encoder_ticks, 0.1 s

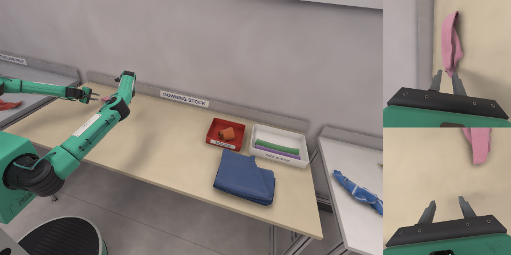R joints 102 12 -111 39 -58 83 -66, 808 -140 135, 0 20 -98, 100 -1 0, 58. L joints 102 27 -123 75 -133 24 -17, 875 160 82, 81 -24 -53, -51 14 -85, 26. Torso joints 529. Base. Camera -225 -852 901, 76 18 -62, 28 -96 7
3214,2189,784,2495,1393,2994,1300,58,3207,2359,654,2899,538,2317,1856,26,529,0,0,2048

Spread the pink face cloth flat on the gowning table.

3213,2188,785,2493,1393,2995,1299,58,3191,2350,659,2883,505,2313,1852,26,529,0,0,2048
